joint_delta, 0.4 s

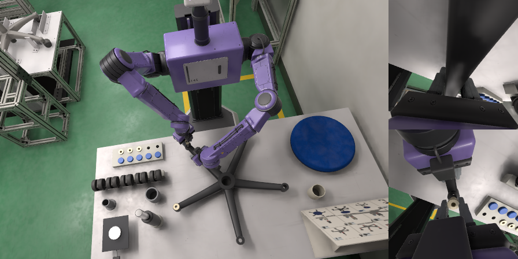R joints 146 17 26 132 -45 -39 37, 359 -147 114, 0 0 -100, 60 -80 0, 28. L joints 90 0 60 71 -22 -69 -76, 402 -114 27, -45 -33 -83, 60 -80 0, 36. Torso joints 655. Base. Camera 862 -68 1211, -45 -3 -89, 13 99 -9

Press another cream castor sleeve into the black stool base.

R480485492491482523502490 L498499501498500497495490 B500500500
